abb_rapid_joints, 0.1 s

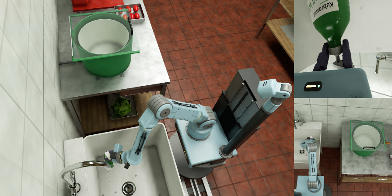R joints 0 45 24 111 -138 58 126, 673 88 804, 78 -29 -55, 35 94 0, 30. Torso joints 394. Base. Camera 606 542 2151, -16 -51 -85, -97 23 5
MoveAbsJ [0.2,44.7,24.0,110.6,-138.0,58.1,125.7], vmax, fine, tool0;
g_MoveTo 30.0;
Set_torso [393.8];
Set_base [0.0,0.0,0.0];

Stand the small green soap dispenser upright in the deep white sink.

MoveAbsJ [-0.6,51.0,22.8,110.5,-146.0,61.7,130.7], vmax, fine, tool0;
g_MoveTo 0.0;
Set_base [0.0,0.2,0.0];
